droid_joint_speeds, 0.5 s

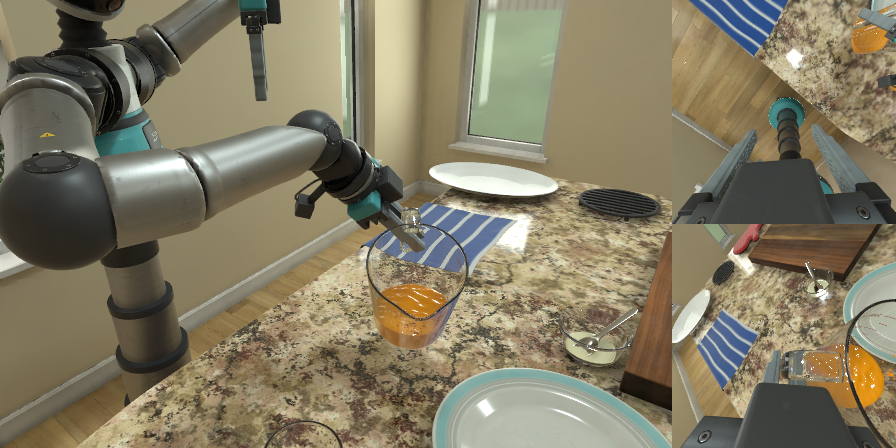R joints 66 73 -70 120 -119 52 -107, 476 -218 180, 63 25 -73, -17 -88 -45, 10. L joints 121 23 -81 110 125 -99 92, 269 4 366, 0 0 -100, 0 -100 0, 80. Torso joints 354. Camera 299 -811 488, 9 90 -42, 99 -12 -3

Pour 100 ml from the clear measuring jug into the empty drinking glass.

[0.16, -0.51, -0.24, -0.12, -0.21, 0.34, -0.27, 1.00, 0.00, 0.00, 0.00, 0.00, 0.00, 0.00, 0.00, 0.00, 0.000]
